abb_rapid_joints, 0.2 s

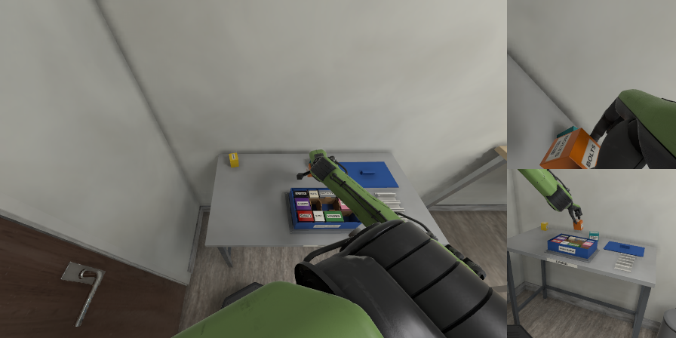R joints -8 45 101 -60 40, 458 -496 172, 4 -37 -93, 89 -41 20, 22, tips 15 21 125, 15 72 126, 6 44 66, -10 42 59. Torso joints 878. Base. Head -25 52. Camera 118 -32 806, 56 -26 -79, -42 -91 0
MoveAbsJ [-7.9,45.2,100.6,-60.3,40.4], vmax, fine, tool0;
g_MoveTo 22.2;
Set_thumb [15.3,20.7,124.6];
Set_index [14.7,72.1,125.6];
Set_middle [6.5,43.7,66.2];
Set_ring [-9.8,42.0,59.0];
Set_torso [877.9];
Set_base [0.0,0.0,0.0];
Set_head [-25.1,52.1];

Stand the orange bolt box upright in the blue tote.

MoveAbsJ [-15.0,49.8,103.5,-53.2,42.0], vmax, fine, tool0;
g_MoveTo 7.7;
Set_thumb [15.9,27.7,123.6];
Set_index [15.2,66.3,124.9];
Set_middle [6.5,43.7,66.1];
Set_ring [-9.8,42.1,59.0];
